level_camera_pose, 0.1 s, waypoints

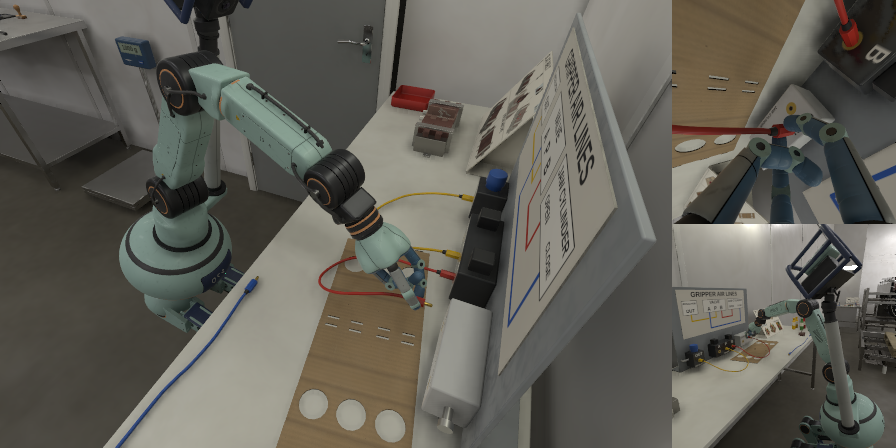R 142 509 372, 56 74 -36, 73 -65 -20, 20, tips 0 28 101, 13 1 145, -12 1 145. Base. Camera 618, 1 67 74, 100 -1 0
R535627343556574464573435480020t500500500i500500500m500500500 B500500500

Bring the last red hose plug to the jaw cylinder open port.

R538636341556574463573435479005i481497490m519497490
